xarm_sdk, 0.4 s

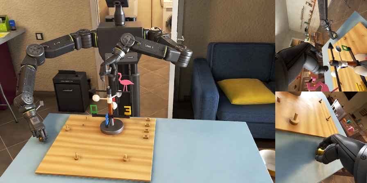R 578 -387 17, 0 -1 -100, 74 68 0, 21, tips 12 23 104, 20 55 105, 5 59 105, -9 36 47, -18 35 43. L 498 -50 285, 47 3 -88, -25 96 -10, 21, tips 13 -16 104, 13 -63 105, 5 -36 63, -8 -34 56, -18 -33 50. Base. Camera 1603 70 797, -88 1 -47, 3 100 -2
right.set_servo_cartesian([578.0, -386.6, 16.8, -179.8, 0.2, 132.5])
right.set_gripper_position(223)
right.move_thumb(11.9, 23.1, 104.2)
right.move_index(20.3, 55.1, 105.1)
right.move_middle(4.9, 58.5, 105.1)
right.move_ring(-8.8, 36.3, 47.0)
right.move_little(-18.2, 34.9, 43.0)
left.set_servo_cartesian([498.2, -50.4, 285.4, -173.3, 27.5, -162.2])
left.set_gripper_position(222)
left.move_thumb(12.8, -16.0, 104.4)
left.move_index(13.0, -62.9, 105.2)
left.move_middle(5.2, -36.5, 62.6)
left.move_ring(-8.3, -33.5, 55.7)
left.move_little(-18.1, -33.0, 50.2)
base.move(0.0, 0.0, 0.0)

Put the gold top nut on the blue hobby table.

right.set_servo_cartesian([578.0, -386.3, 18.2, -179.8, 0.2, 132.5])
right.set_gripper_position(283)
right.move_thumb(11.8, 19.5, 104.5)
right.move_index(20.6, 58.3, 105.3)
right.move_middle(4.6, 61.9, 105.3)
right.move_ring(-9.0, 36.5, 46.6)
right.move_little(-17.9, 34.9, 43.0)
left.set_servo_cartesian([508.1, -47.4, 246.9, -173.3, 27.5, -162.5])
left.set_gripper_position(90)
left.move_thumb(12.9, -26.7, 104.5)
left.move_index(13.0, -53.3, 105.2)
left.move_middle(5.1, -35.7, 62.4)
left.move_little(-18.0, -33.0, 50.3)
